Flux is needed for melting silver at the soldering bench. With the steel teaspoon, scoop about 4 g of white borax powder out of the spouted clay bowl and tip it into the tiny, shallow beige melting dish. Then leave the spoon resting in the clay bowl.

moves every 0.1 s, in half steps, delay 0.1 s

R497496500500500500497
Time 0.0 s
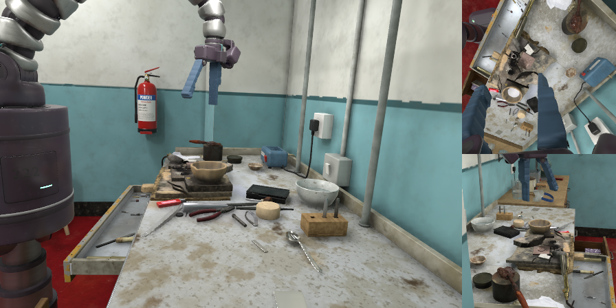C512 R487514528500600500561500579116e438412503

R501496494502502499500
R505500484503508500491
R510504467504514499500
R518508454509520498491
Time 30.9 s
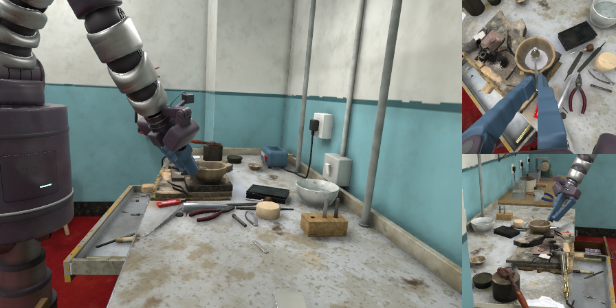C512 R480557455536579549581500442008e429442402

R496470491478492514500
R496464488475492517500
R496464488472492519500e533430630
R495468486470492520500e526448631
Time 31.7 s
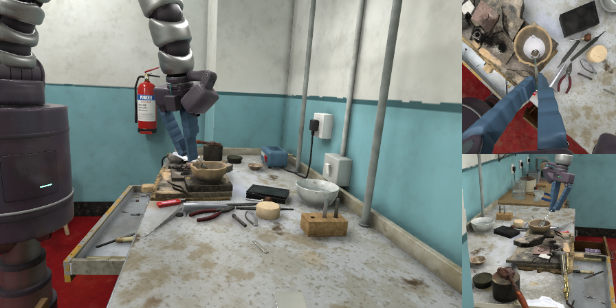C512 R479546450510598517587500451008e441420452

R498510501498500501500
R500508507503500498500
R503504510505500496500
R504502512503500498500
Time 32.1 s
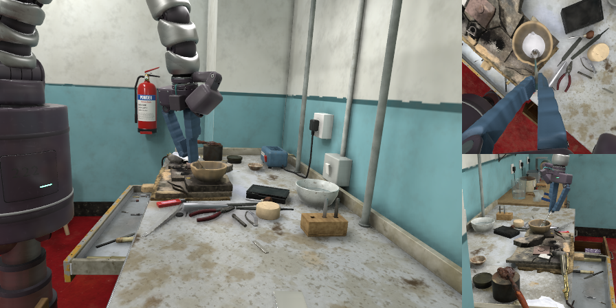C512 R480548451509598516587500451008e442421452

R505502514503500498500
R505502514505500496500
R506502511505500496500
R504502512503500498500
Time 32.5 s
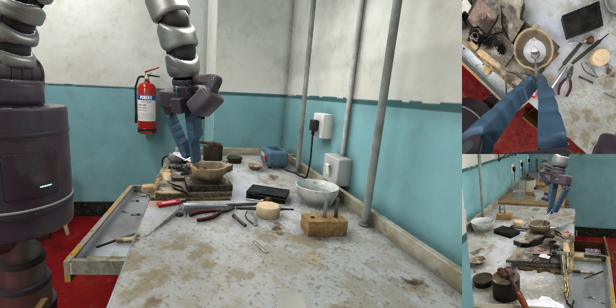C512 R482549454512597520587500451008e443422449

R505502514503500498500
R505502514505500496500
R502504509509500496500
R497508502514500492500
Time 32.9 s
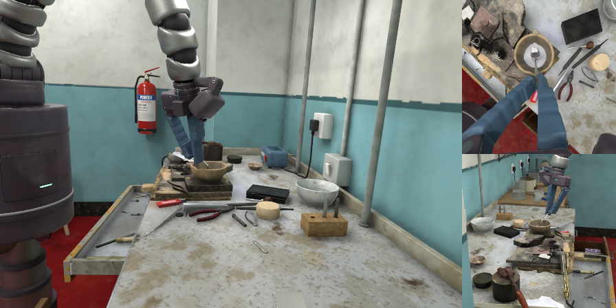C512 R483550456514596523587499451008e443422447

R496510495516500491500
R495510496517500490500
R493508498519500488500
R495508496519500488500
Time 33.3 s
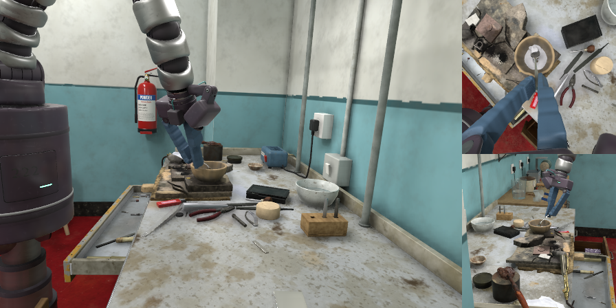C512 R483553456521591536587499451008e440428425

R496508498520498487500
R497510500522498486500
R498510501526500485500
R500504503526500485500
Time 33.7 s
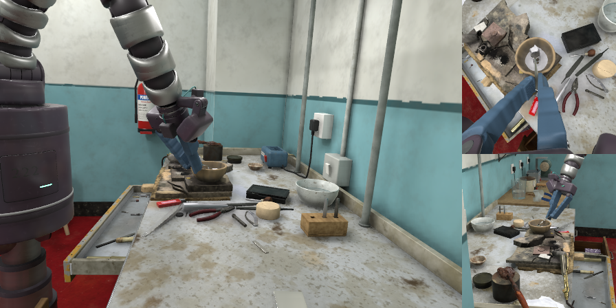C512 R482556455529582549588499452008e434440405

R499486498520500487500
R496468498514502492500
R496468498509500496500
R499476498505500496500
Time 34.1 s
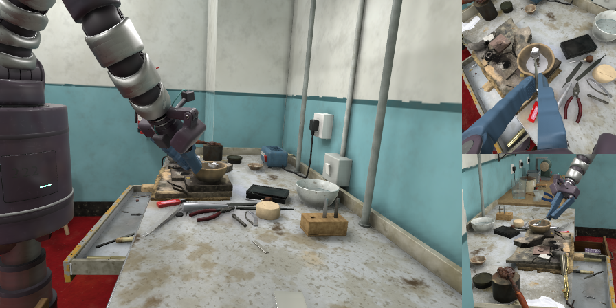C512 R482554455535573559587498451008e428445396

R500488497
R497494500502500499500
hold
hold
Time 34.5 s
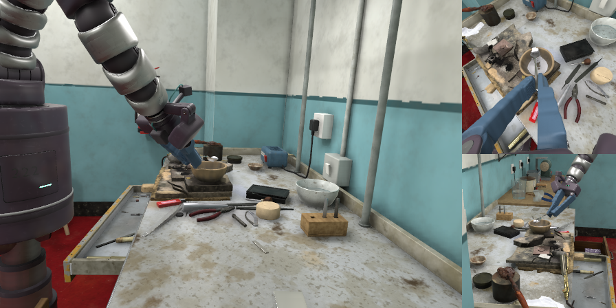C512 R482551455536571561587498451008e426444395

hold
R503494510
R510490523498502501500
R517488540497502502500
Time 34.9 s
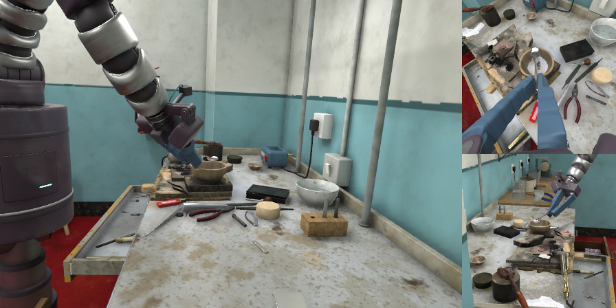C512 R482551455536571561587498451008e427444395

R524486555494504502500
R530488570493504500500
R536490583492504499500
R541496587490504497500
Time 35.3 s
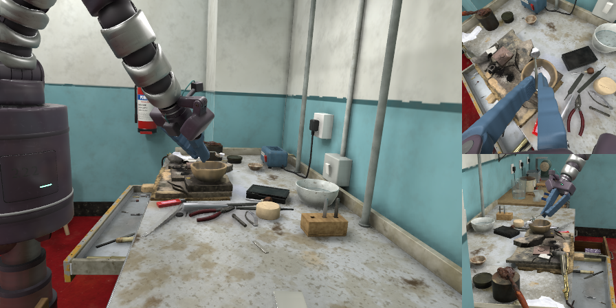C512 R488549467535574557586498449008e433440407

R543500590490504497500
R542504586489502496500
R542508586489502496500
R540510585490502493500
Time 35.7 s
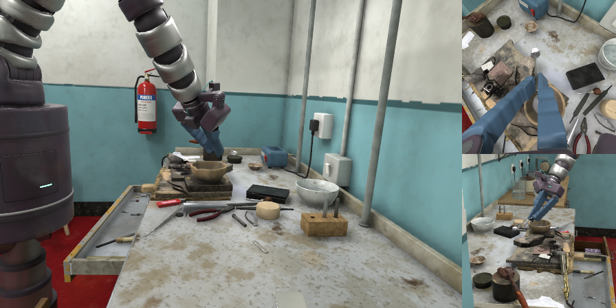C512 R498549486536578551586494449008e443438428

R540512580487502492500
R543512570486500491500
R544512567482496489500
R545512559479494486500
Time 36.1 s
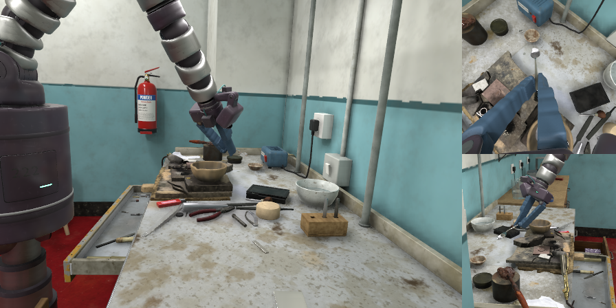C512 R508552504538582543586487450008e451438451

R546512551477492483500
R544514542474490482500
R542512536471488482500
R536502528473484481500
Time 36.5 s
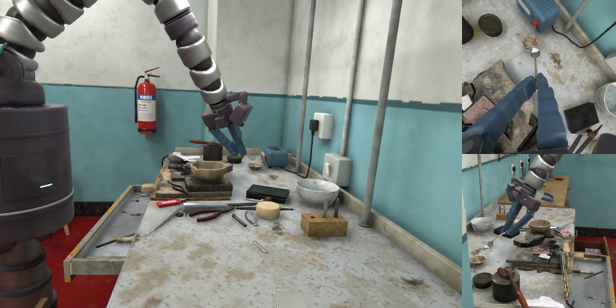C512 R519557517543585530587468463008e455440483

R524496519476482481500
R514492509477480483500
R509490506476478485500
R510488503476478485500
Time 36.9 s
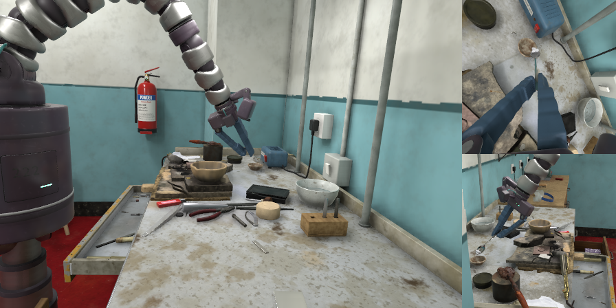C512 R524556522550584521586454480008e453441493

R510486503476478485500
R509484506476478485500
R509486506476478485500
R509484508476478485500
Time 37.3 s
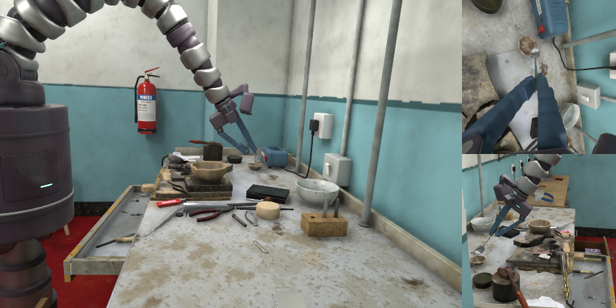C512 R527554523555582515582443504008e448442502

R508484511478478484500
R506486511476478485500e460534523
R504490512476478485500e453538518
R507486512476476485500e464536505
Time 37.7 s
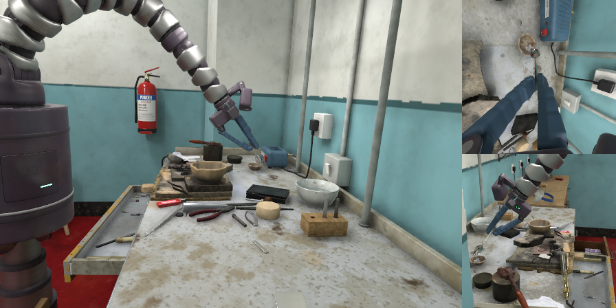C512 R528552525562578510574438527008e438447510

R504488515479478486500e475530507
R505492514484482489500e488516504
R502494509490488493500e494508505
R500492503495494496500e498504501
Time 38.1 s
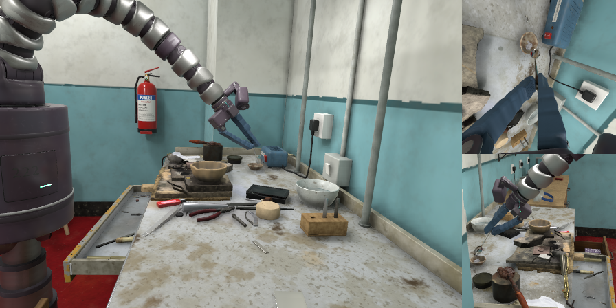C512 R529550529568573508561438549008e432453512

Re500502500
hold
R496496498
hold
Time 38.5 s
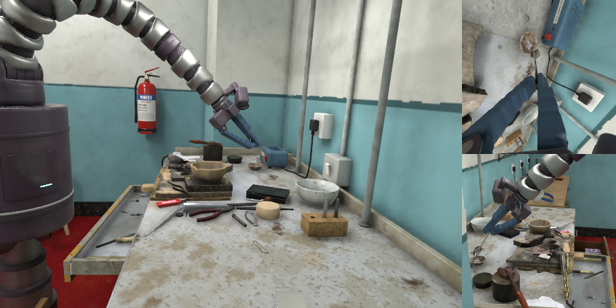C512 R530550529568572509559438552008e432453512

hold
hold
hold
R496494498
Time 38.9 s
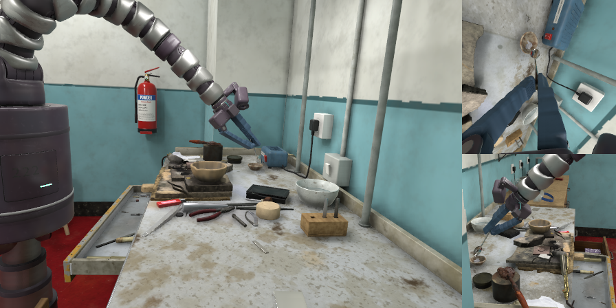C512 R530550529568572508559438552008e432453512

hold
hold
R494494499499500498500
hold
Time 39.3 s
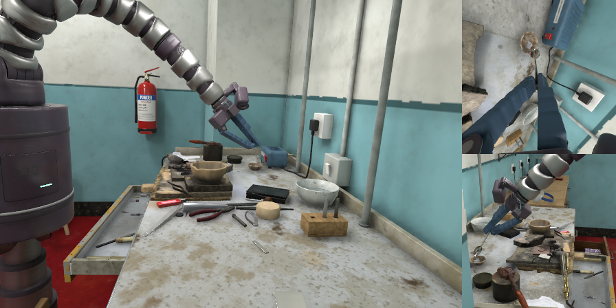C512 R529550529568572508559438552008e432453512

hold
R493488490504504502500
R482480483508508507500
R465478471507514512500
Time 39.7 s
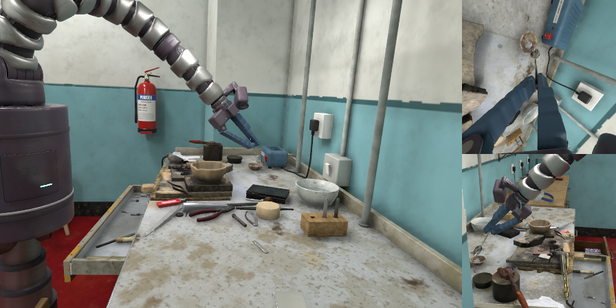C512 R530549529569572510559437551008e433451513

R466466465506516511500
R466464458508518514500
R459470446512522519500
R453468438514524522500
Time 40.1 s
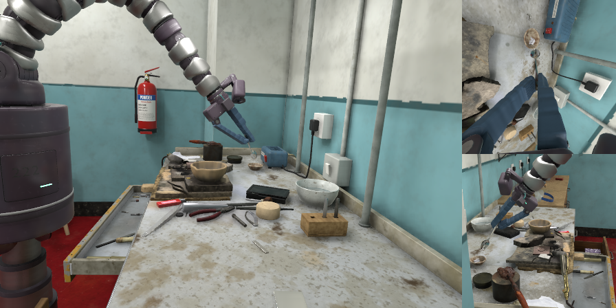C512 R522544520562578508571440538008e436434507

R450468430514526525500
R450472425512526529500
R455476424509524528500
R457476420511524527500
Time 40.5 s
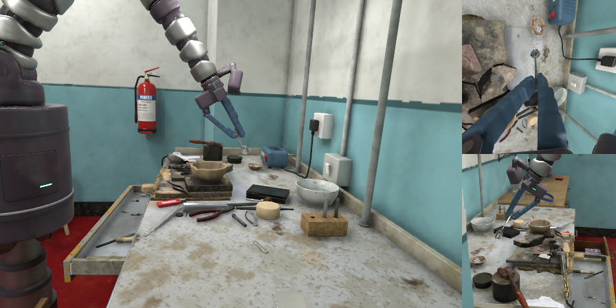C512 R512538505549587506585451517008e437421492

R456480418511524527500
R456482418509524528500
R454480417509524528500
R453480415509524528500
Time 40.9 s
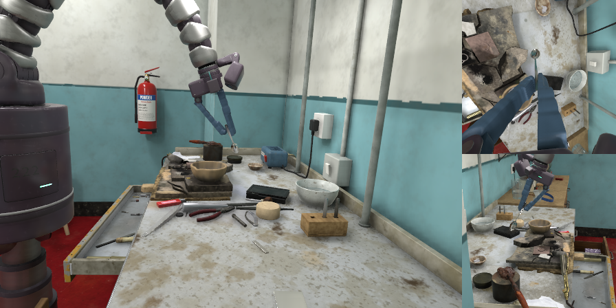C512 R504535489534594507594465500008e438416479

R451482412509524528500
R451486412508522527500
R452490411507518525500
R455496414503514523500
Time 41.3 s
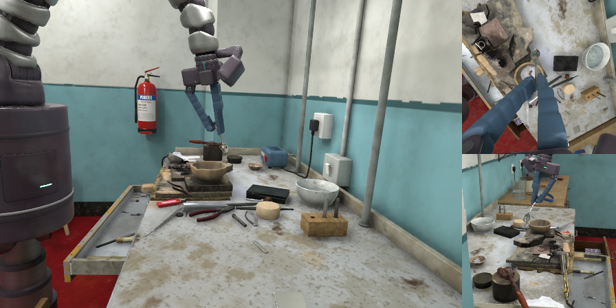C512 R495532471517598509597484482008e440411463

R455504421499512518500
R458512431496510515500
R462528456490506513500
R471540479484502509500
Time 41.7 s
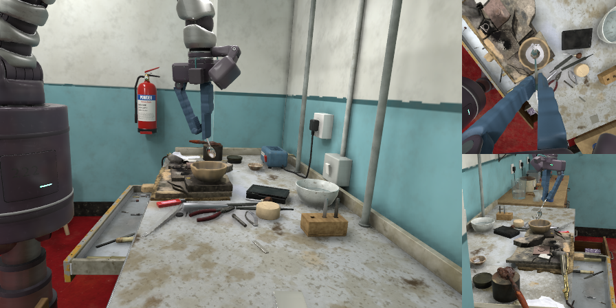C512 R486533454505599510596498473008e441411450

R479540496485500506500
R484534499490500503500
R490526500
R496516501503500498500
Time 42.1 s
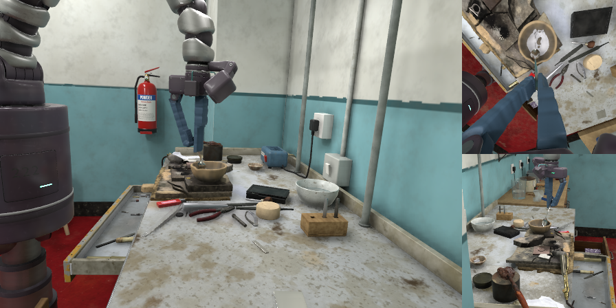C512 R482542452500600500596500472008e445417457

R498512501514500495500
R498512501521500494500
R494512502525500493500
R496512505524500492500
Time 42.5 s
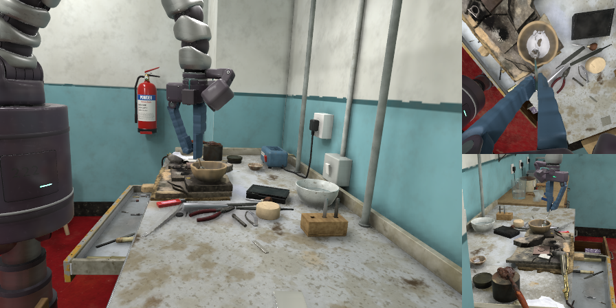C512 R482546452502600509596500472008e445419449

R500510507520500493500
R503504510512500496500
R502502513508500497500
R501502514508500497500
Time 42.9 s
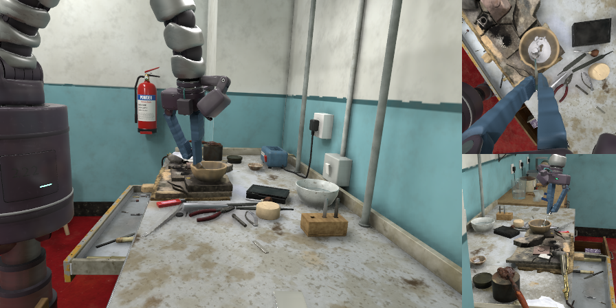C512 R482549453507597523596500472008e444423435

R500502510509500496500
R501504504512500496500
R499508498518500494500
R499510496522500493500
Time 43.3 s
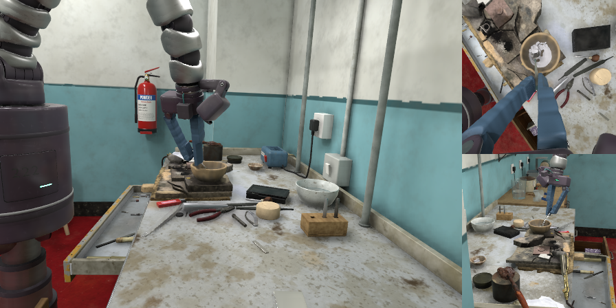C512 R483551455509595531596500472008e443427426

R496510495524500492500
R498510497521500491500
R496510498524500492500
R497510500526500491500
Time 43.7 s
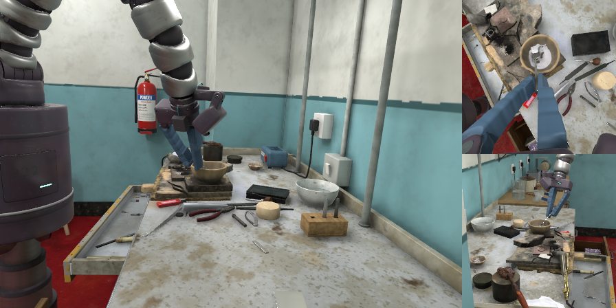C512 R482554454514589544596499472008e439434413

R498510501528500491500
R500502503528500491500
R500486500521500491500
R500472497515500494500
